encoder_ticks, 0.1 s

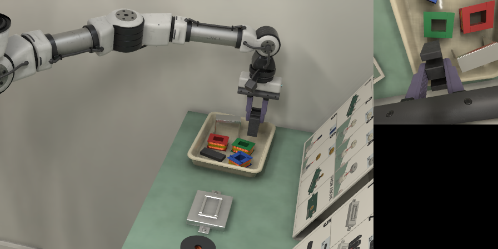R joints -20 94 100 43 -100 -87 -79, 935 -18 85, 0 0 -100, -83 56 0, 27. Torso joints 624. Camera 149 -1298 921, 36 78 -51, 92 -37 7
1824,3120,3184,2539,912,1063,1153,27,624

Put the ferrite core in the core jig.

1798,3143,3169,2622,908,1051,1096,20,624
